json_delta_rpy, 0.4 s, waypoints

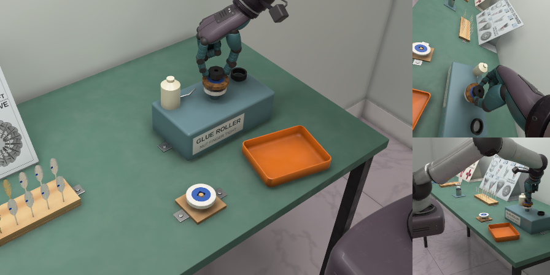R 614 62 144, 0 0 -100, 32 95 0, 17, tips 15 25 124, 15 67 125, 7 45 62, -10 43 56, -22 42 51. Camera -166 581 791, 63 -41 -66, -51 -86 4

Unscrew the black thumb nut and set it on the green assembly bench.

{"arm": {"position": {"x": 0.4, "y": 1.5, "z": -0.2}, "rotation": {"roll": 0.0, "pitch": 0.0, "yaw": 28.1}, "grip": 0.02, "thumb": {"thumb_x": -2.0, "thumb_y": 10.9, "thumb_z": -3.0}, "index": {"index_x": 2.1, "index_y": -14.4, "index_z": -3.8}, "middle": {"middle_x": 0.0, "middle_y": 0.1, "middle_z": 0.0}, "ring": {"ring_x": -0.2, "ring_y": -0.1, "ring_z": -0.1}, "little": {"little_x": 0.4, "little_y": 0.0, "little_z": -0.1}}}
